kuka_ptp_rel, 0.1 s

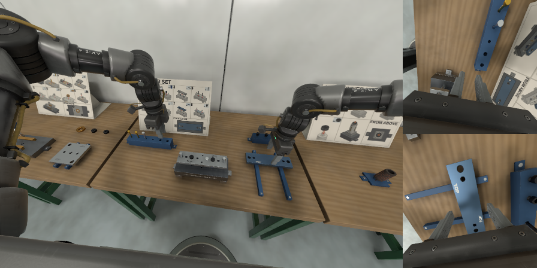R joints 109 34 -124 105 -64 9 -109, 519 -283 72, 0 0 -100, 100 -5 0, 76. L joints 117 26 -122 101 -66 20 70, 537 222 147, 0 0 -100, 100 -5 0, 24. Torso joints 731. Base. Camera 131 7 578, 69 6 -72, 9 -100 0

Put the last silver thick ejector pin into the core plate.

L: PTP_REL {A1 0.07, A2 1.39, A3 -1.00, A4 -1.88, A5 -0.31, A6 0.45, A7 -3.36}
